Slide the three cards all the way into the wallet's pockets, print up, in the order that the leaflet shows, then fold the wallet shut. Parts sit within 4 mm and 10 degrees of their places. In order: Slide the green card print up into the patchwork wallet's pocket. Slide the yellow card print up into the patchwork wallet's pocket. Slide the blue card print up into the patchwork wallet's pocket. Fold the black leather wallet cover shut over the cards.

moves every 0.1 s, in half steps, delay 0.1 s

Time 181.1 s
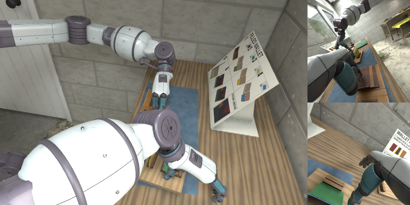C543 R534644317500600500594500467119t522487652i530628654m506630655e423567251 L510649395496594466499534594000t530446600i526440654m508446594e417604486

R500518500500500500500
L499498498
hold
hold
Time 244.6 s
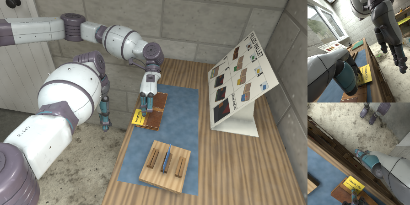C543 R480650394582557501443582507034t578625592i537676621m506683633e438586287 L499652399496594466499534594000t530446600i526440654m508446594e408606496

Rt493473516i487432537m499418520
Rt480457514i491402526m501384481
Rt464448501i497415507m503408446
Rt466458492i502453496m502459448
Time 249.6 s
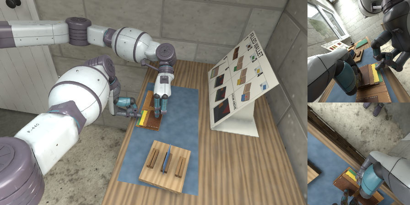C543 R492653397587550503450587508000t530554600i526560654m508554593e438587291 L512650396496594466499534594000t530445600i526442653m508446594e417606485

Li500503499
Li501504498
R501500502 L500502500
R503500500 Li501505498
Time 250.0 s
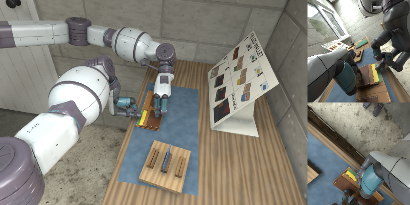C543 R492653397587550503450587508000t530554600i526560654m508554593e438587291 L512650396496594466499534594000t530445600i527444652m508446594e417606485

R503500500
R504500499 Li501505498
hold
hold
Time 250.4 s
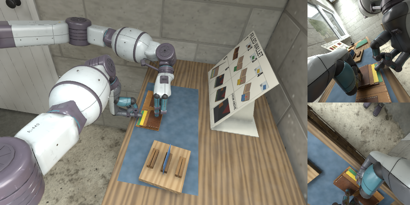C543 R492653397587550503450587508000t530554600i526560654m508554593e438587291 L512650396496594466499534594000t530445600i527446651m508446594e417606485

R502500499 Li500504498
R503500500
Li500504498
hold
hold
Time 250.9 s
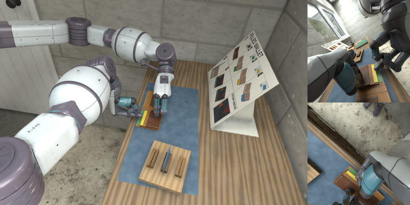C543 R493652397587550503450586508000t530554600i526560654m508554593e438587291 L512650396496594466499534594000t530445600i527448650m508446594e417606485

R500500500
Li500504499
hold
R503500500
Li500503498
Li500502498
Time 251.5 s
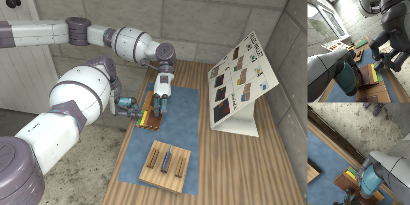C543 R493652397587550503450586508000t530554600i526560654m508554593e438587291 L512650396496594466499534594000t530446600i527446652m508446594e417606485

Li500501499
hold
hold
R484492500 Li500501499
R466482501 Li500502499
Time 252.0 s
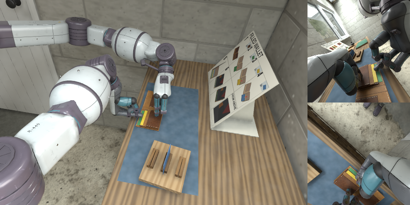C543 R493652397587550503450586508000t530554600i526560654m508554593e438587291 L512650396496594466499534594000t530445600i527447651m508446594e417606485

R455476500
R456474499
R460470497e499476493 Li500504499
R466468498 Li501504498e501494502
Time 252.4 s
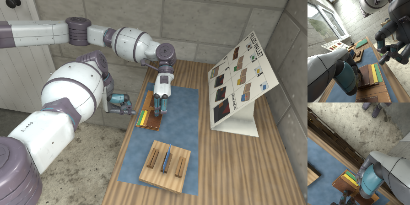C543 R484647397587549503451587508000t530554600i526560654m508554593e438583289 L512650396496594466499534594000t530445600i527447650m508446594e417606485

R477478499 Li501504498
hold
hold
hold
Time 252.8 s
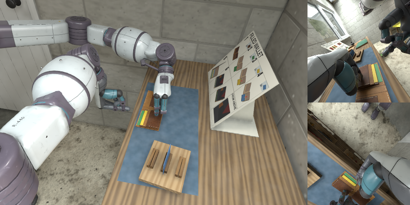C543 R480643397587549503451587508000t530554600i526560654m508554593e438581289 L512650396496594466499534594000t530445600i528449649m508446594e417605485

hold
hold
Rt500501502i499504501m500500501 Li500503499
Rt499499521i498521505m500501514
Rt495478546i497545505m498513538
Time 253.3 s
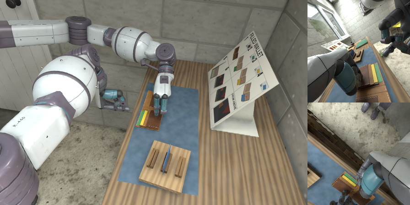C543 R480643397587549503450587508000t530555606i525566655m508554597e438581289 L512650396496594466499534594000t530446600i528450650m508446594e417605485

Rt493444549i501559500m497548555 Li500502499
Rt494440529i504543497m498571543
Rt497457505i506525496m500559519 Li500502499
Rt499481497i504512497m501529502 Li500501499
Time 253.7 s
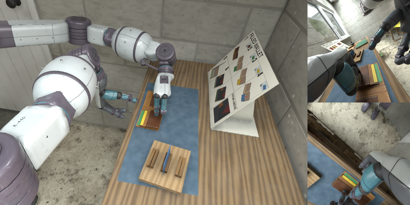C543 R480643397587550503450587508107t522494654i528623656m506621656e438581289 L512650396496594466499534594000t530446600i528450650m508446594e417605485

Rt499492498m500509499
hold
Rt499505501i500498501m500499500
R502498496497496500500t500510501i500494501m500494500
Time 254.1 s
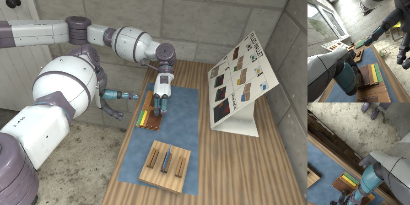C543 R480643397587550503450587508119t521488652i530628654m506629655e438581289 L512650396496594466499534594000t530445600i528449649m508446594e417605485

R503496492494492502500t500512501i500491501m500491500
R504490486490486504500t500511500i500491500m500490500 Li500502499
R507486481487480503500t500510500i500490500m500490500
R509484476483474505500t500510500i500490500m500489500 Li500503499
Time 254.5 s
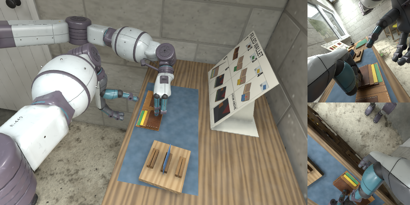C543 R481642395585551508449586497092t521503653i529615655m506617655e437579286 L512650396496594466499534594000t530445600i528449649m508446594e417605485

R510482472480470507500t500510500i500490500m500489500
R509482471477470507500t500511500i500490500m500489500
R510482470477470507500t500510500i500490500m500490500
R512484471478468506500t500510500i500490500m500490500
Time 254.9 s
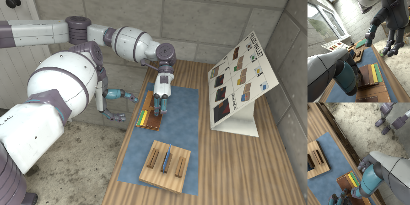C543 R482638389580557518448581473066t521516653i529602655m506603655e436574283 L512650396496594466499534594000t530446600i528450650m508446594e417605485

R513484470478468506500t500509500i500490500m500489500
R512486471477470507500t500508500i500489500m500489500
R513484473477470507500t500509500i500489500m500489500e493468492 Li500502499
R514486474477470507500t500509500i500489500m500489500
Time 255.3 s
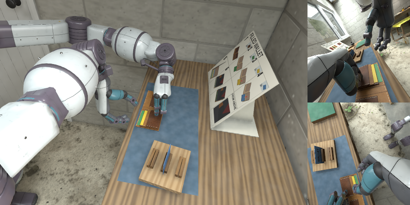C543 R484635384572564526453573450041t521527653i529588655m506589655e435568280 L512650396496594466499534594000t530446600i528450649m508446594e417605485

R516486473478470506500t500510500i500490500m500489500
R514488474480470507500t500510500m500489500
R514490474477468507500t500506500i500493500m500494500
R516490476477468507500t500504500m500496500 Li500501499
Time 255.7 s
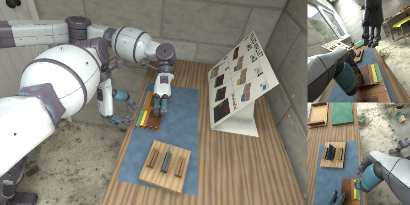C543 R486633378562572531464561430018t522538654i529578655m506576655e434564278 L512650396496594466499534594000t530446600i528450649m508446594e417605485

R517490477478470506500t500501499i500497499m500498499
R520492477478470506500t500507498i500494498m500497499
R523492477478470506500t500502500i500499500m499500500
R523490477477470507500m500501500 Li500502499
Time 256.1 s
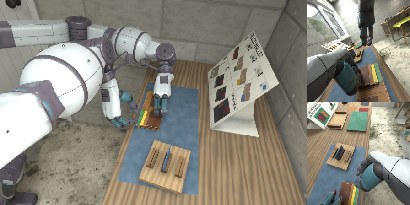C543 R490631373552580532479548415009t522543652i529572654m506573654e433561277 L512650396496594466499534594000t530445600i528450649m508446594e417605485

R523490477477470507500
R521490479478468506500e494474502 Li500503499
R523492480478468506500
R524492479478468506500 Li501504499
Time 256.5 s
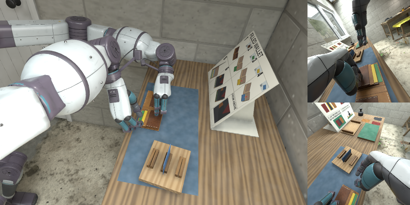C543 R494629369540587529497533406012t522542653i529574655m506574654e431556278 L512650396496594466499534594000t530445600i528450649m508446594e417605485

R525494480478470506500
R525494480478470506500
R524494482478468506500 Li500505497
R524496479477468504500
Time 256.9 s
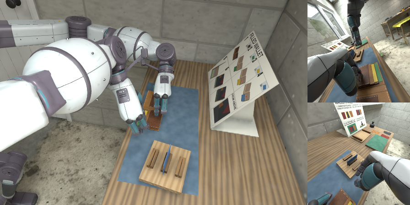C543 R498628364530593523518518403012t522542653i529574655m506574654e431553278 L512650396496594466499534594000t530446600i528449650m508446594e417605485

R523498477477468504500 Li500506497
R524500479478470506500
R523500480478470506500
R524500479478468506500 Li500503499
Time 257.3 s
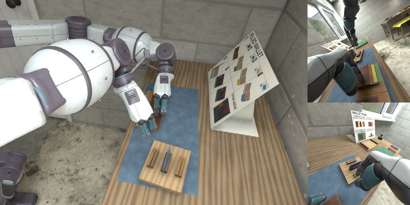C543 R503628359522597514539504408012t522542653i529574655m506574654e430551278 L512650396496594466499534594000t530446600i528450649m508446594e417605485

R524500479478468506500
R524502476478468506500
R524502476478468506500 Li500503498
R524502476478470506500 Li500502498
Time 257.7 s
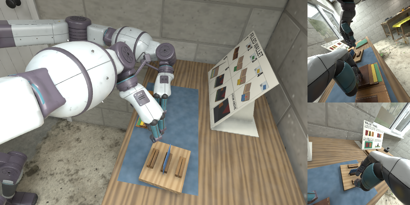C543 R507629354515599502559493420012t522542653i529574655m506574654e429548278 L512650396496594466499534594000t530447600i527448651m508446594e417605485

R524502479478470506500 Li500502499
R525504480478468506500e494486500
R525506483478468506500
R524506485478468506500 Li500502499
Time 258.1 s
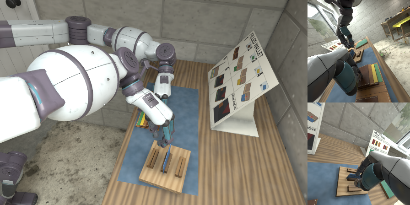C543 R512629349511599489576485436012t522542653i529574655m506574654e428546278 L512650396496594466499534594000t530446600i527447651m508446594e417605485

R523504487480468504500
R522506489480468504500 Li500502499
R522508491480470507500
R519512497481472506500
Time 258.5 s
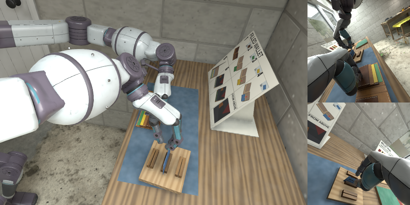C543 R516630346510597477589481458012t522542653i529574655m506574654e428545278 L512650396496594466499534594000t530446600i527448650m508446594e417605485

R516514500484476503500
R511514501489482502500
R508510501491488502500
R506506500
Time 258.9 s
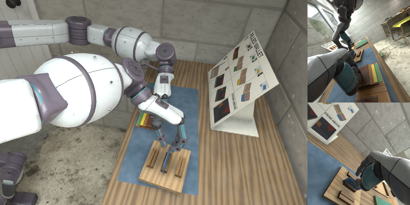C543 R519633346511594469594480472012t522542653i529574655m506574654e428546279 L512650396496594466499534594000t530446600i527448651m508446594e417605485

hold
hold
hold
R500514500
R500526500
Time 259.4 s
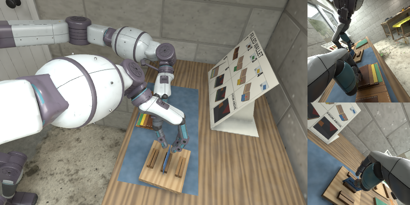C543 R519633346511594469594480473012t522542653i529574655m506574654e429546279 L512650396496594466499534594000t530446600i527448651m508446594e417605485

R500532500
R501528502
R498530501
R498530501
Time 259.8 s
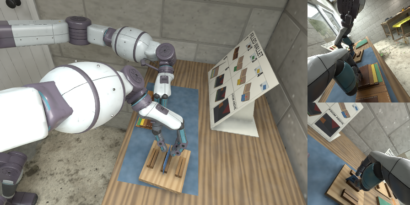C543 R519640346511594469594480473012t522542653i529574655m506574654e430549280 L512650396496594466499534594000t530446600i527448651m508446594e417605485

R500520500
hold
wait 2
Rt500504500i500496500m500497500
Rt500505500i500494500m500496500 Li499501500
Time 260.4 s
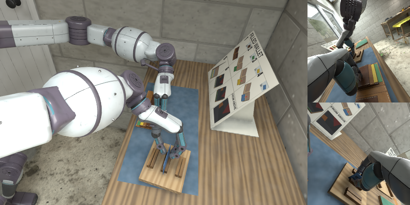C543 R519642346511594469594480473012t522542653i529573655m506574654e430551280 L512650396496594466499534594000t530446600i527448651m508446594e417605485

Rt500505500i500494500m500496500
Rt500505500i500494499m500496500
Rt500504500i500497499m500496500 Li499500499
R500502500t500504500i500499499m500495500 Li499500499
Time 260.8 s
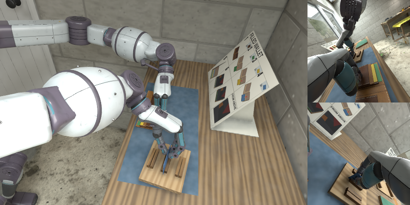C543 R519642346511594469594480473000t522548653i529567655m506569654e430551280 L512651396496594466499534594000t530446600i526444652m508446594e417605485

Rt500504499i500496499m500499500 Li499501499
Rt501514495i500489496m500497498 Li499501499
Rt502524490i500482493m500494496 Li499501499
Rt503526488i499481491m501492495 Li499500499
Rt503526489i498480492m501491496
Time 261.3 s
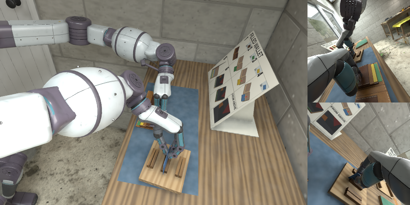C543 R519642346511594469594480473000t522551653i531566655m506567654e430551280 L512651396496594466499534594000t530447600i526442653m508446594e417605485

Li499499500
Ri501480492m500492496
Rt504526489
Li498498500
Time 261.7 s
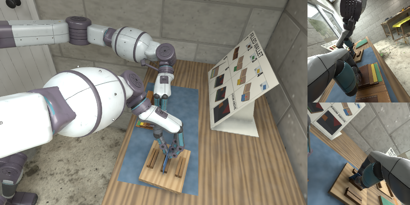C543 R519642346511594469594480473000t521551653i528566655m506567654e430551280 L512651396496594466499534594000t530447600i526442653m508446594e417605485

R500498500
R500494500 Li498498500
R500488500 Li498497500
R498482501
